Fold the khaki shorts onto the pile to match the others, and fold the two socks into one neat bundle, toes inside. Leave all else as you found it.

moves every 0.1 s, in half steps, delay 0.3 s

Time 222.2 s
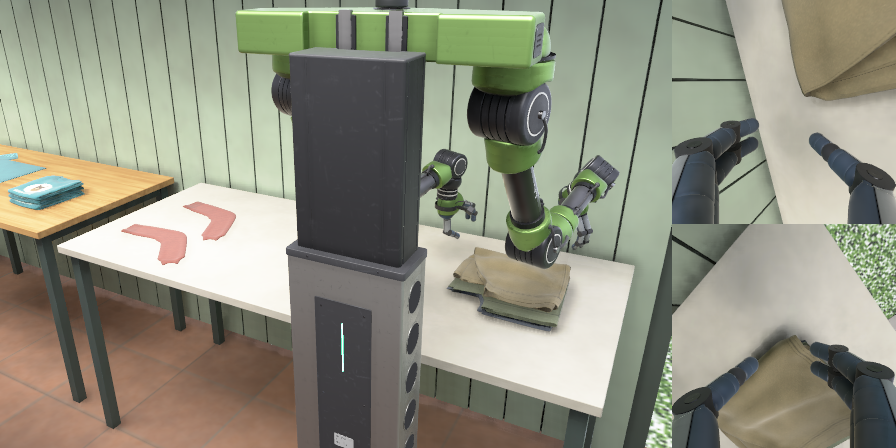C523 R663681641504600507543505410056t500463645i512536647m488536647e610646560 L595684673548578541438563453054t500536646i512465647m488465647e513648605

R498500496496516502500 L498500494518536523500
R498500496496516502500 L498500494516536523500
R498500498496516502500 L500500494514536523500
R498502498496514502500 L500500494514534523500
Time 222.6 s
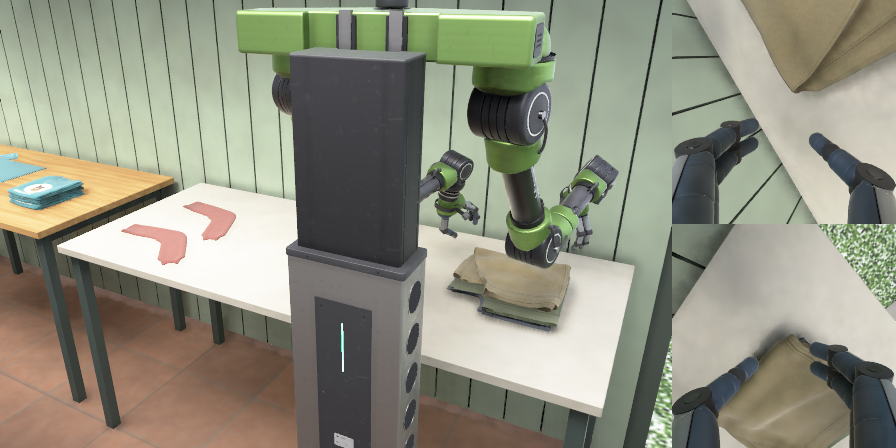C523 R664682640502600504533503406055t500463645i512536647m488536647e610646560 L595685672546579540420557480054t500536646i512465647m488465647e515648604

R498500498496510502500 L500498496509524515500
hold
hold
L498500498500500500500
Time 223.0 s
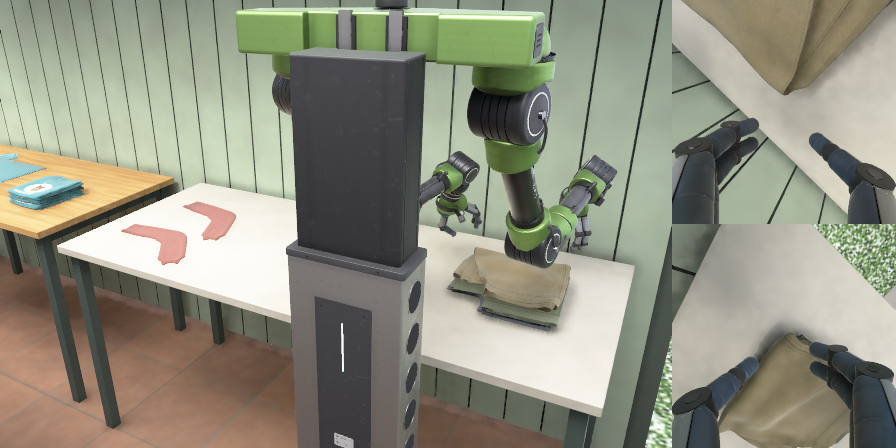C523 R664682640501600502525502403055t500463645i512536647m488536647e610646560 L595685672544582537412547500054t500536646i512465647m488465647e516648603

hold
L498498498500502502500
R496496502498504500500 L498496498505512508500
R496496502496510500500 L500496498507524518500
R496496502496514502500 L500498496509532521500
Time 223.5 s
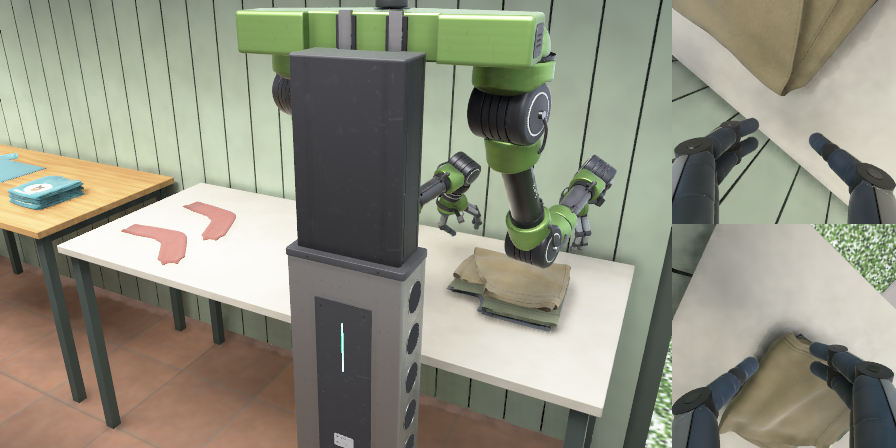C523 R664682639500600501523501403055t500463645i512536647m488536647e610646560 L595685671542583536410543506054t500536646i512465647m488465647e516648603

R496498500494514502500 L502498496510536523500
R496500500494514502500 L502500496510538523500
R496500500494514502500 L504498496508540524500
R496502500494514502500 L504500496508540524500
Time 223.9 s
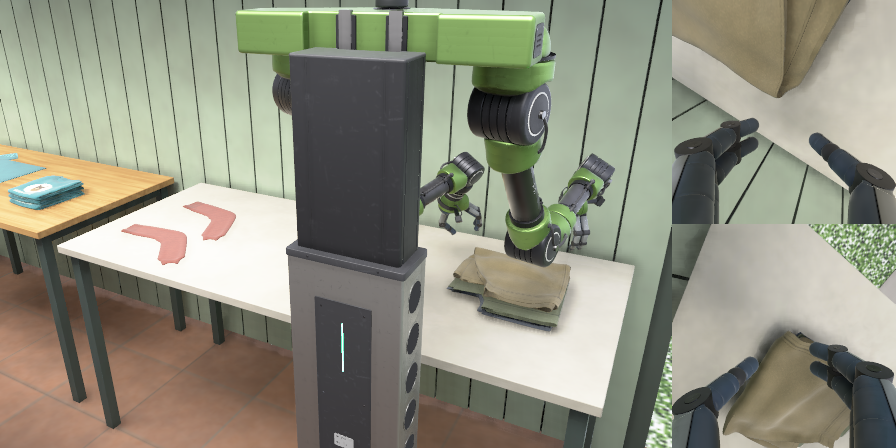C523 R664682640500600499518499402055t500463645i512536647m488536647e610646561 L595685671540585534408536518054t500536646i512465647m488465647e518647603

R496502498492514503500 L504500496508540524500
R494502498492514503500 L506500496506538524500
R494502498492514503500 L506500496504538524500
R494502500492514503500 L508500495502538524500
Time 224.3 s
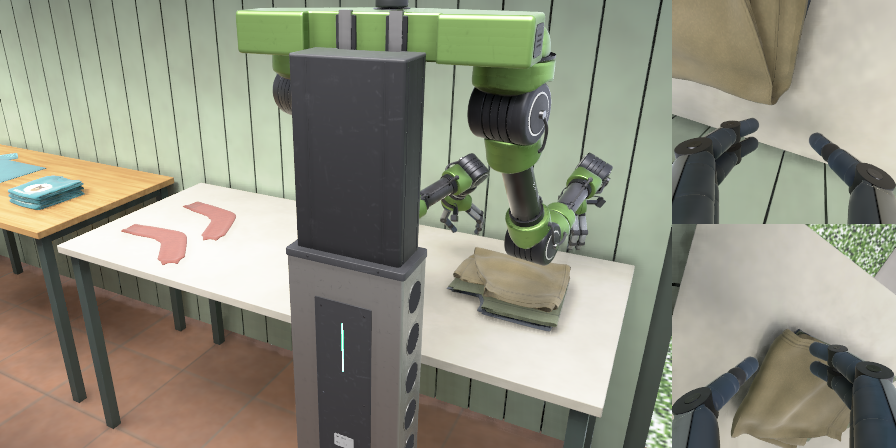C523 R663682640497600495509495401055t500463645i512536647m488536647e610645562 L596685670534590529412519544054t500536646i512465647m488465647e519647602

R496504502492514503500 L510500495502540524500
R496504502492514503500 L514500495500538524500
R496504502492514503500 L516502493498538526500
R496504500490514503500 L516502493496538524500
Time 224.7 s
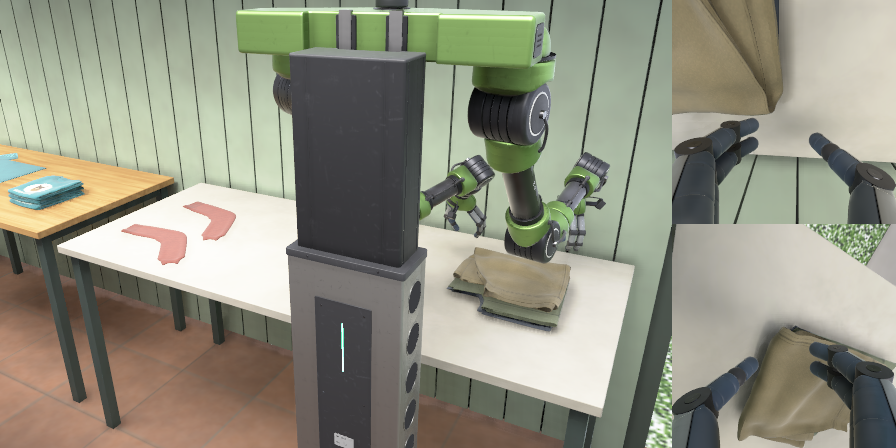C523 R663683640495599490500490400055t500463645i512536647m488536647e610645563 L597686670526594523423506564054t500536646i512465647m488465647e522646602

R496504500490514503500 L516502495494540524500
R496504500490512501500 L516502495492540523500
R494506500490512501500 L518502495489540521500
R492506503490512501500 L518502493489538519500
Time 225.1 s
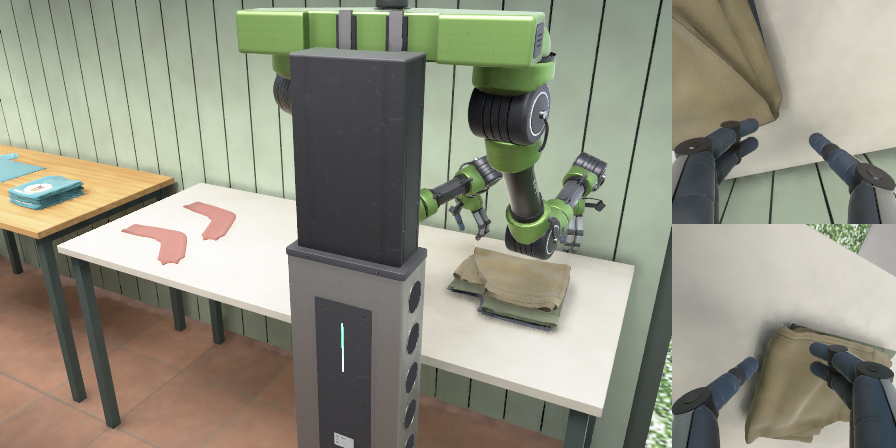C523 R663684640492599485492485402055t500463645i512536647m488536647e611644565 L600686668516597516440496580054t500536646i512465647m488465647e526643604

R490508505490510503500 L518502493487538517500
R488508505490510503500 L516502495485540515500
R488510505490508503500 L516502495483542513500
R488510505490508503500 L514504497483542511500
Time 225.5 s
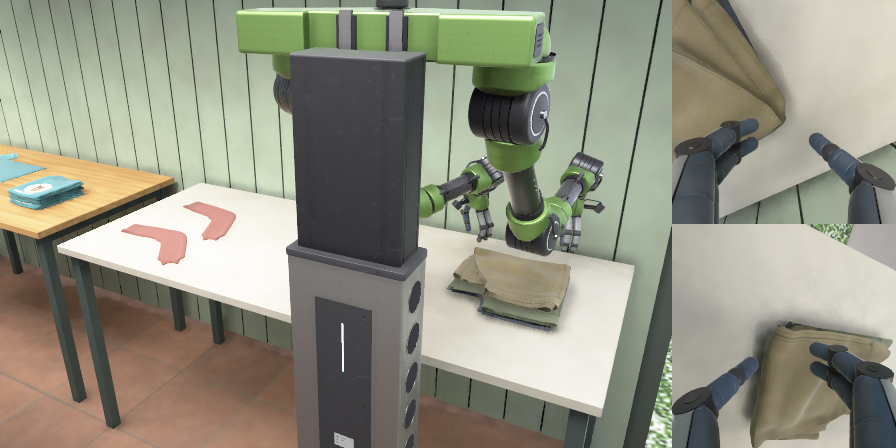C523 R662686640490597480485479404055t500463645i512536647m488536647e612643567 L603687667506600507462495592054t500536646i512465647m488465647e530640606

R488510505492508503500 L516502497480540507500
R488510505492506501500 L516504497480540507500
R488508503492506501500 L516504497478540505500
R488506503494504500500 L516506499478540504500
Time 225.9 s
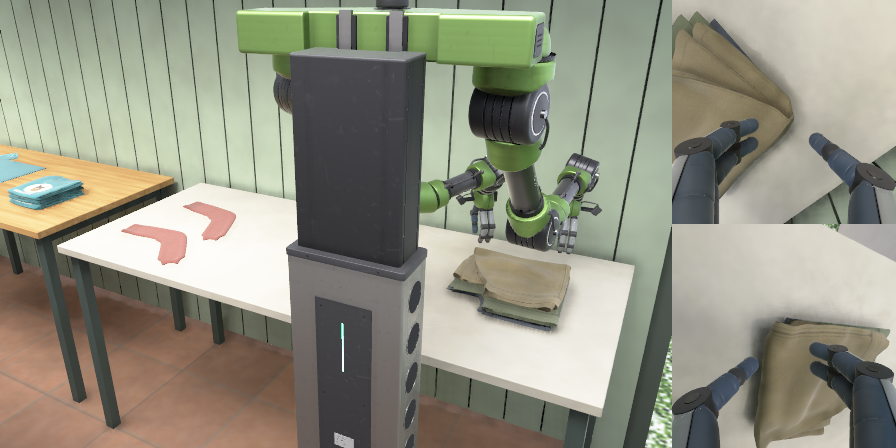C523 R660688641487596475480472406055t500463645i512536647m488536647e612641570 L607688666497600496487503599054t500536646i512465647m488465647e534637608

R490504503494504500500 L516504499476540504500
R492504503496504500500 L514504499476540502500
R492502503496504502500 L514504499476538502500
R494502502 L516506501476538500500
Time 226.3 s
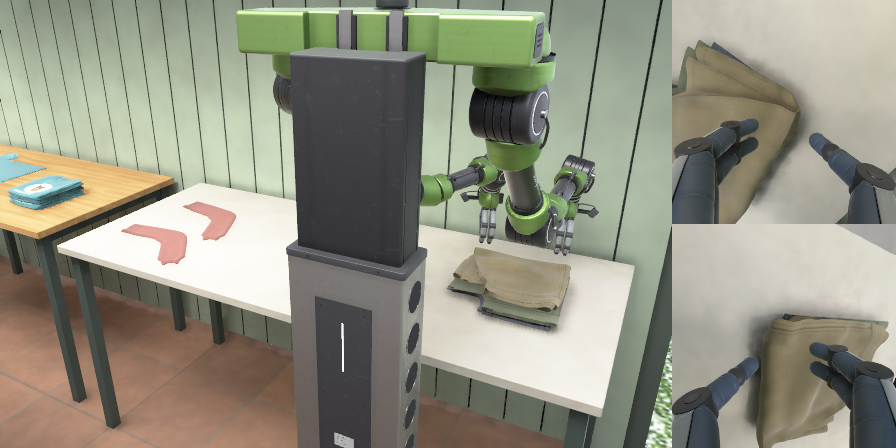C523 R659689642485594471477468408055t500463645i512536647m488536647e612640572 L610689666491598484511517598054t500536646i512465647m488465647e537632612

R494502500498502500500 L516506499476536498500
R496502500498500500500 L510502499482524497500
hold
hold
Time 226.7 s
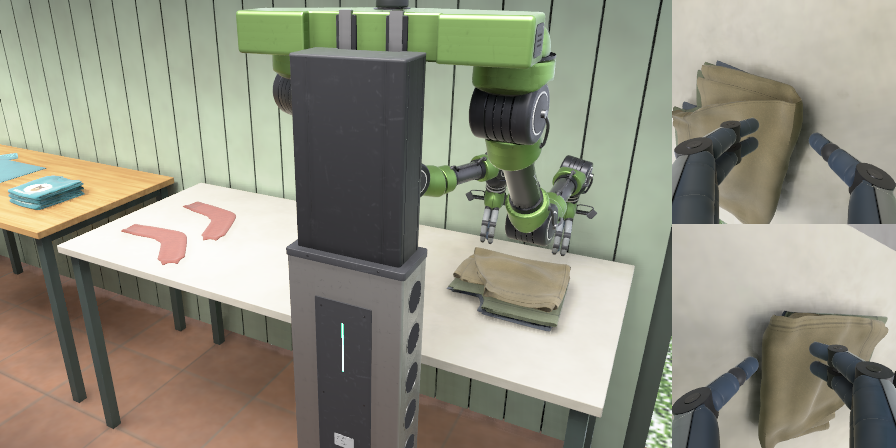C523 R658690643483594469476466409055t500463645i512536647m488536647e612639573 L613690666484595473533531589054t500536646i512465647m488465647e542626618

R496496498
hold
hold
hold
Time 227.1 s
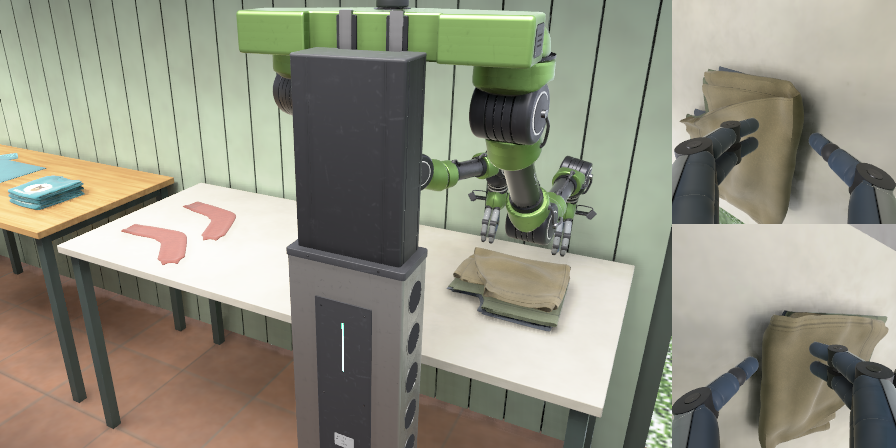C523 R658691643483593468476465410055t500463645i512536647m488536647e612639574 L614691666483593468540536584054t500536646i512465647m488465647e544621621

R498500498 L496500498
hold
R498500498 L496502498
R498502498
Re502504504 L498502498e504500504
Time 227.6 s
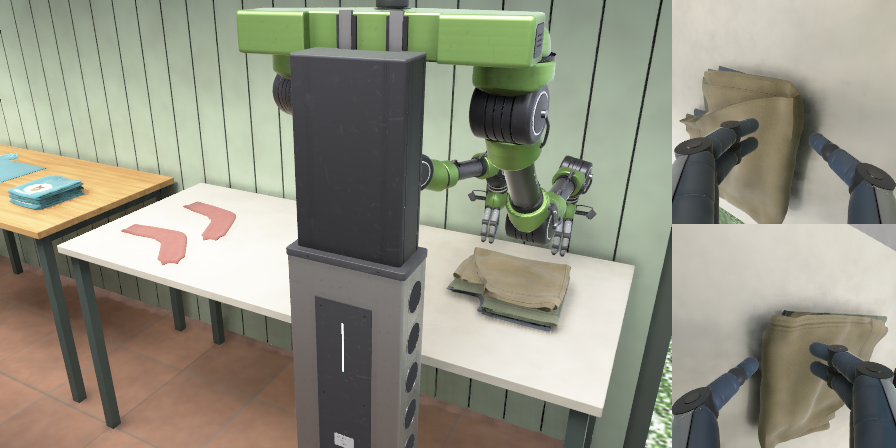C523 R658691643483593468476465409055t500463645i512536647m488536647e612639574 L614691666483593468540536584054t500536646i512465647m488465647e544621621

R498504500 L498504498e504502504
R496504500 L498506498e504504504
R496504500 L496504500e504502504
R496506498 L496504498e504502504
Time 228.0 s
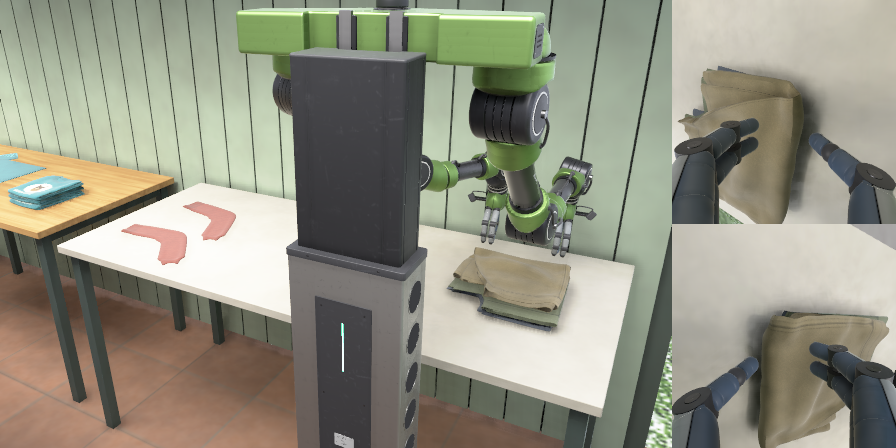C523 R658691643483593468476465409055t500463645i512536647m488536647e612639574 L614692666483593468540536584054t500536646i512465647m488465647e544622621

R498506498 L496506498e504504504
R498508498 L496508498e504504504
R498508498 L496508498e504504504
R498508500 L498508500e504504504
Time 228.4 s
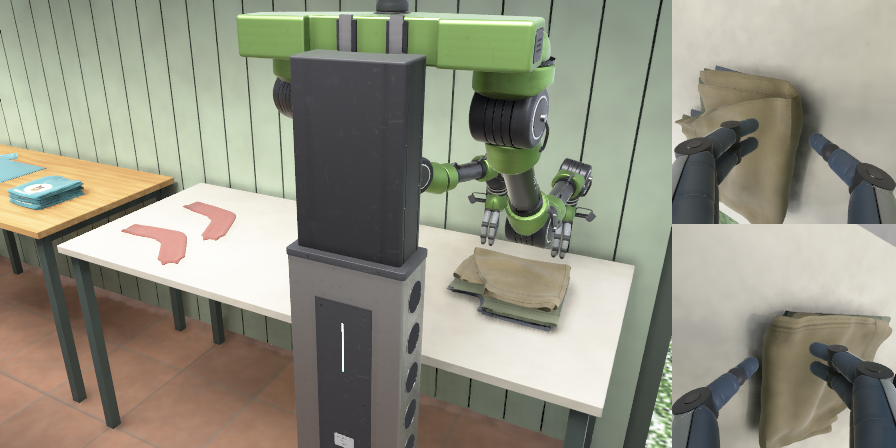C523 R657693643483593468476465410055t500463645i512536647m488536647e612641574 L614693666483593468540536584054t500536646i512465647m488465647e544623621

R498508500 L498508498e504506504
R498510500 L496510498e504506504
R496510498 L496510498e504506504
R496510498 L496510498e504506504
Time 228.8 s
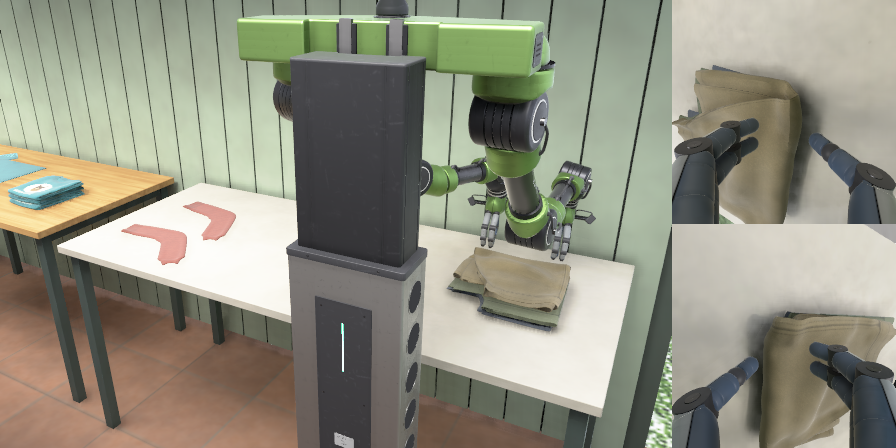C523 R658695643483593468476465409055t500463645i512536647m488536647e612642574 L614695666483593468540536584054t500536646i512465647m488465647e544625621

R496510498 L496510498e504508504
R498510498 L498510498e504508504
R498510498 L496512498e504508504
R498510498 L498512498e504506504
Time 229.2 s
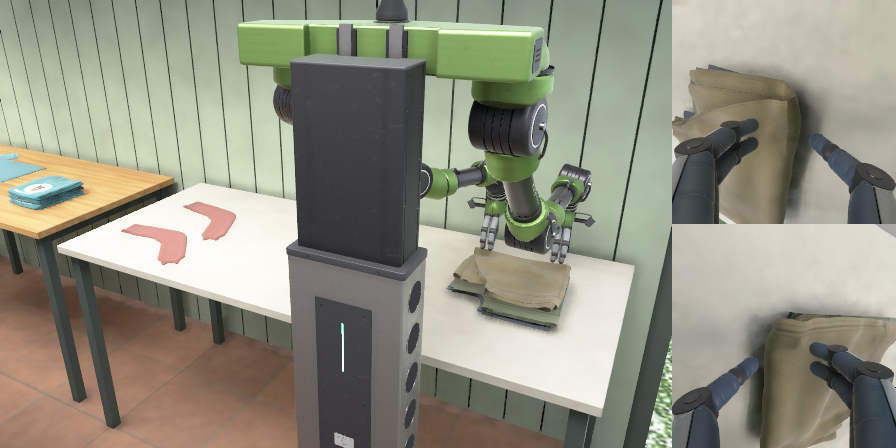C523 R657697643483593468476465410055t500463645i512536647m488536647e612645574 L614697666483593468540536584054t500536646i512465647m488465647e544627621

R498510500 L496510500e504506504
R498512500 L496510498e504508504
R498512500 L496510498e504508504
R498510498 L496510498e504508504
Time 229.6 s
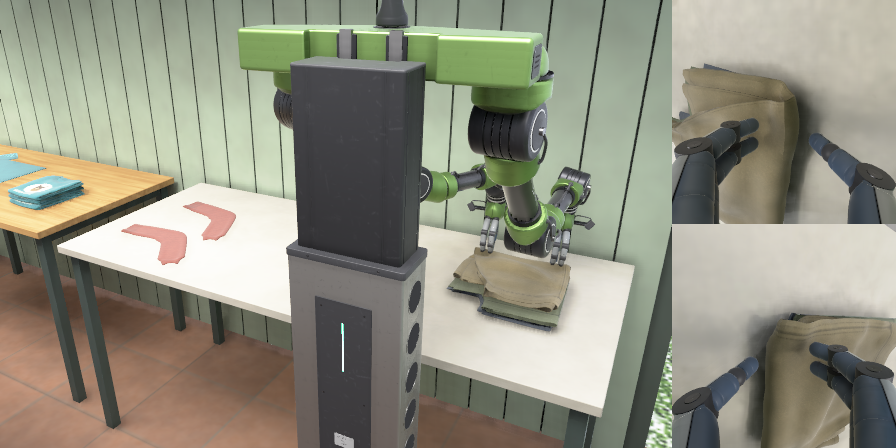C523 R658699643483593468476465409055t500463645i512536647m488536647e612647574 L614699666483593468540536584054t500536646i512465647m488465647e544630621

R498510498 L498510498e504506504
R496510498 L498510500e504506504
R496510498 L498510498e504506504
R496508498 L496510498e504506504
